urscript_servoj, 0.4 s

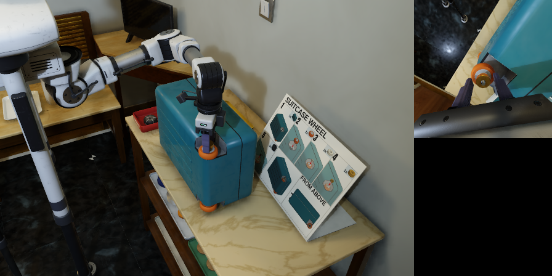R joints -8 98 77 108 78 100 120, 558 -334 288, 0 1 -100, 66 75 0, 44. Torso joints 665. Base. Camera 153 -1120 1006, 36 70 -62, 89 -45 0
servoj([-0.1457, 1.7023, 1.3381, 1.8881, 1.3664, 1.7540, 2.0907])
rq_move(152)
set_torso([0.665])
set_base([0.000, 0.000, 0.0000])

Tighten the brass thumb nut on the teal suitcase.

servoj([-0.1688, 1.7820, 1.3932, 1.8918, 1.3064, 1.6693, 1.0965])
